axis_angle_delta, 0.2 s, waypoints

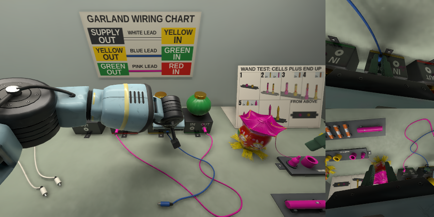R 427 -379 1022, 26 5 -97, -18 98 1, 30. L 633 -21 865, 49 1 -87, -1 100 0, 11. Base. Camera 218 0 1273, 82 0 -57, 0 -100 0

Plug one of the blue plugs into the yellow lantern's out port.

right position: 0.1 0.0 0.0; rotation: -0.45 -0.52 -0.73 0.4
left position: 0.1 0.1 0.0; rotation: -0.65 -0.71 0.26 0.7; gripper: 0.0
base: 0.0 0.0 0.0
